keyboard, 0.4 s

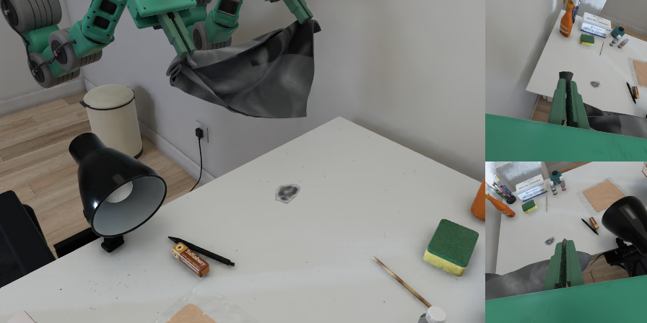R -95 268 692, 46 64 -61, -80 0 -60, 5. L 146 267 896, 54 64 -55, -71 0 -70, 5. Base. Camera 1290, 0 58 81, 100 0 0

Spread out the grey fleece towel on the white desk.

R> x5 L> r1 w1 z2
